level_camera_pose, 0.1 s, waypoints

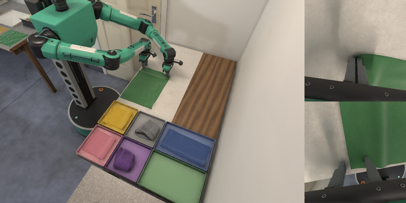R -61 992 1144, -3 100 -5, -42 -6 -91, 42. L 122 999 1043, 0 100 0, -43 0 -90, 2. Base. Camera 1013, 0 79 61, 100 0 0
R485748536497600495458494409042 L531750511500600500457500410002 B500500500

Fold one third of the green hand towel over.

R485749535498600495458494409050 L530750511500600499457500410000
